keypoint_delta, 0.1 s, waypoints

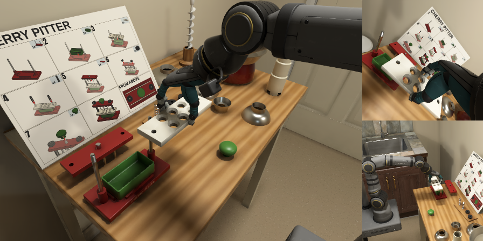R 9 286 385, 0 100 0, -79 0 61, 52, tips 13 8 105, 20 72 105, 6 73 105. Base. Camera 456, 3 62 78, 100 -5 0

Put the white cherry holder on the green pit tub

R407487458488499508510499490t501523497i499487499m500488498 B500500500
